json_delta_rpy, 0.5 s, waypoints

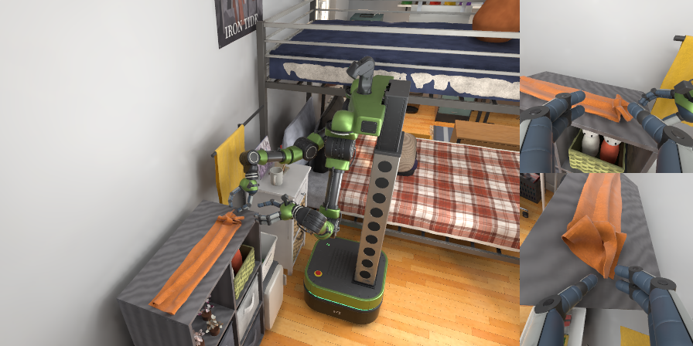R 485 508 969, 32 72 -62, 82 11 56, 24, tips 0 -21 146, 12 20 146, -12 20 147. L 318 610 1065, 96 23 -14, 23 -97 3, 59, tips 0 39 146, 12 -38 147, -12 -38 147. Camera -140 1653 1985, 33 -77 -54, -93 -38 -3

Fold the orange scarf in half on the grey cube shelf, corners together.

{"right": {"position": {"x": 7.7, "y": 7.8, "z": -5.0}, "rotation": {"roll": 1.6, "pitch": -1.0, "yaw": -1.0}, "grip": 0.06, "thumb": {"thumb_x": 0.0, "thumb_y": 11.5, "thumb_z": -3.1}, "index": {"index_x": 0.0, "index_y": -7.3, "index_z": -1.6}, "middle": {"middle_x": 0.0, "middle_y": -8.4, "middle_z": -1.6}}, "left": {"position": {"x": 0.8, "y": 0.2, "z": 0.0}, "rotation": {"roll": -0.2, "pitch": -0.4, "yaw": 0.0}, "grip": 0.48, "thumb": {"thumb_x": 0.0, "thumb_y": 0.8, "thumb_z": -0.1}, "index": {"index_x": 0.0, "index_y": -0.1, "index_z": 0.0}, "middle": {"middle_x": 0.0, "middle_y": -0.6, "middle_z": 0.0}}}
